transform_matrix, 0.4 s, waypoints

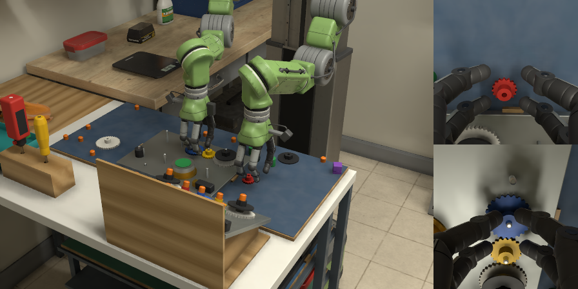R 506 33 45, 0 0 -100, -98 -21 0, 10, tips 18 -10 146, 18 16 149, -18 22 146, -18 -22 147. L 520 233 50, 0 0 -100, 99 11 0, 29, tips 18 22 146, 18 -23 146, -18 -23 146, -18 23 146. Base. Camera 1470 883 793, -67 -54 -50, -63 78 -1
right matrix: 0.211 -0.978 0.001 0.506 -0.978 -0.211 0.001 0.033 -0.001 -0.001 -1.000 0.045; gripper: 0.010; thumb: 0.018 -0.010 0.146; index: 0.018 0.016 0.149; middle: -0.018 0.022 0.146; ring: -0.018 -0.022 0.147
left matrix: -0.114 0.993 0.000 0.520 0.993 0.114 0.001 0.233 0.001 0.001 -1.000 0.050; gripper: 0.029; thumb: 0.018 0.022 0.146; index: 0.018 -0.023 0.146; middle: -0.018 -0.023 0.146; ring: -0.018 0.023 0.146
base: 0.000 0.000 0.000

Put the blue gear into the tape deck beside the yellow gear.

right matrix: 0.208 -0.978 0.002 0.505 -0.978 -0.208 0.002 0.033 -0.001 -0.002 -1.000 0.044; gripper: 0.009; thumb: 0.021 -0.014 0.147; index: 0.018 0.011 0.148; middle: -0.018 0.023 0.146; ring: -0.018 -0.023 0.147
left matrix: -0.114 0.993 0.000 0.520 0.993 0.114 0.001 0.233 0.001 0.000 -1.000 0.049; gripper: 0.030; thumb: 0.019 0.022 0.146
